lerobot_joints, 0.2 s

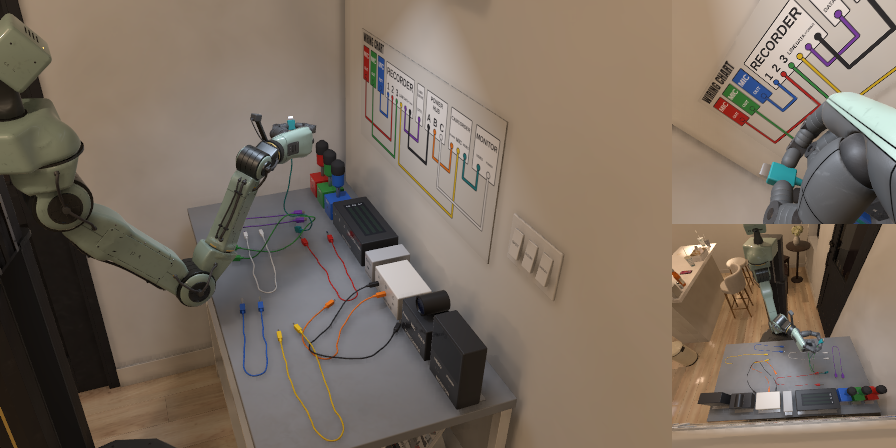R joints -32 32 118 31 -71 76, 548 487 1223, -15 98 -8, 99 15 -8, 6, tips 22 38 128, 24 73 131, 8 54 76, -13 51 67. Torso joints 566. Base. Camera 612 -1149 1894, 3 85 -52, 100 -4 -1
{"j1.pos": -32.4, "j2.pos": 31.9, "j3.pos": 118.4, "j4.pos": 31.0, "j5.pos": -70.6, "j6.pos": 75.8, "grip.pos": 6, "thumb_x.pos": 22.3, "thumb_y.pos": 37.7, "thumb_z.pos": 128.3, "index_x.pos": 24.2, "index_y.pos": 72.5, "index_z.pos": 130.7, "middle_x.pos": 8.3, "middle_y.pos": 54.1, "middle_z.pos": 75.5, "ring_x.pos": -13.4, "ring_y.pos": 51.1, "ring_z.pos": 67.0, "t1.pos": 565.9, "forward.pos": 0.0, "left.pos": 0.0, "turn_left.pos": 0.0}

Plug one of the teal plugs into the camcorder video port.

{"j1.pos": -32.2, "j2.pos": 33.9, "j3.pos": 118.0, "j4.pos": 30.5, "j5.pos": -71.5, "j6.pos": 77.1, "grip.pos": 0, "thumb_x.pos": 23.2, "thumb_y.pos": 47.4, "thumb_z.pos": 124.7, "index_x.pos": 26.1, "index_y.pos": 61.6, "index_z.pos": 125.3, "middle_x.pos": 8.3, "middle_y.pos": 53.3, "middle_z.pos": 76.0, "ring_x.pos": -13.4, "ring_y.pos": 51.2, "ring_z.pos": 66.9, "t1.pos": 566.0, "forward.pos": 0.1, "left.pos": 0.0, "turn_left.pos": 0.0}
